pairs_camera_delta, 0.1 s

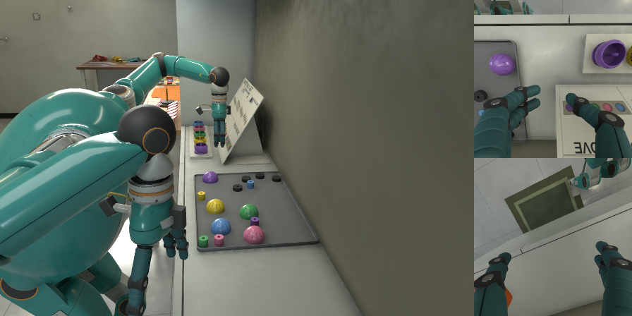R -119 185 528, -2 92 38, 23 -37 90, 126, tips 0 -75 146, 12 74 147, -12 74 147. L -67 -65 1297, -2 93 38, -8 -38 92, 38, tips 0 28 145, 12 -27 146, -12 -27 146. Base. Camera 543, 2 -92 -38

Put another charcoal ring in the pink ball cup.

R: position x=+0 y=+0 z=+0 index index_x=+0 index_y=+0 index_z=+0 middle middle_x=+0 middle_y=+0 middle_z=+0 | L: position x=+20 y=+12 z=-30 rotation rx=-0.1 ry=+8.4 rz=+3.5 thumb thumb_x=+0 thumb_y=+0 thumb_z=+0 index index_x=+0 index_y=+0 index_z=+0 middle middle_x=+0 middle_y=+0 middle_z=+0 | base forward=+0 left=+0 turn_left=+0.0
